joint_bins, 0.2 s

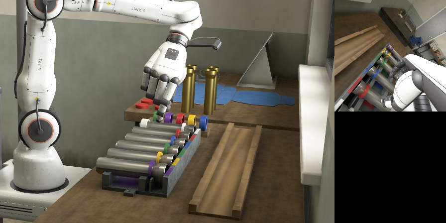R joints -28 -4 103 -72 131 64, 409 88 128, -20 8 -98, 1 -100 -9, 45, tips 21 21 176, 21 112 178, 9 62 105, -14 57 93, -30 55 85. Torso joints 342. Camera 750 -1450 495, -20 95 -23, 97 22 5

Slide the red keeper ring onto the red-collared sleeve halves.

116 139 115 133 137 130 83 128 128 128 128 128 128 128 128 128 128 128 128 128 128 128 128
